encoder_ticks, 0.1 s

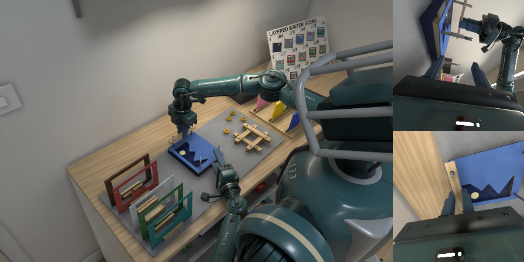R joints 91 7 -107 47 -77 79 -49, 603 -82 880, 0 0 -100, -100 4 0, 17. L joints 14 20 -66 112 -59 -39 -14, 421 -68 882, 86 -51 1, -1 0 100, 64. Torso joints 365. Base. Camera 9 515 1694, 48 -55 -69, -73 -68 3
3088,2132,831,2586,1167,2944,1488,17,2203,2271,1300,3321,1381,1607,1887,64,365,0,0,2048

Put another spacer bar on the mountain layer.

3081,2131,830,2582,1164,2938,1487,12,2203,2271,1300,3321,1380,1607,1887,64,365,0,0,2048
